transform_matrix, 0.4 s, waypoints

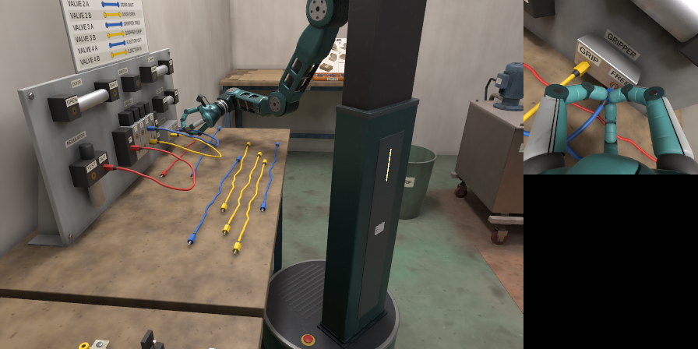R 551 272 879, 44 80 -41, 87 -50 -5, 8, tips 0 -15 138, 5 3 137, -15 9 138. Base. Camera -690 864 1290, 71 -56 -42, -62 -78 -2
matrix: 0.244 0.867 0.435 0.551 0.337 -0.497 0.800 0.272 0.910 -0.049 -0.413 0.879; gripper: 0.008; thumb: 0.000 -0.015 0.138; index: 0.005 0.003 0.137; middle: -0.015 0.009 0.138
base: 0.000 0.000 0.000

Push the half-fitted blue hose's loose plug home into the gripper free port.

matrix: 0.244 0.867 0.435 0.554 0.337 -0.497 0.800 0.274 0.909 -0.049 -0.413 0.878; gripper: 0.000; thumb: 0.000 -0.006 0.131; index: 0.002 0.001 0.135; middle: -0.006 0.000 0.130
